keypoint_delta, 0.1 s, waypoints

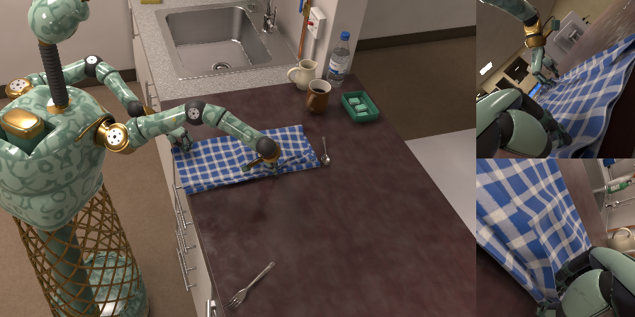R 174 1147 1070, 38 92 -6, -10 11 99, 12, tips 13 26 104, 18 50 105, 4 52 105. L -104 1160 1151, 41 91 -9, -88 42 21, 0, tips 11 -42 102, 17 -35 103, 4 -42 105. Camera 1173, 4 72 69, 100 -5 0

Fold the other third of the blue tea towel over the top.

R499499501499503516502499495t500504500i500494500m500493500 L500501501t507473481i497518488m501512493
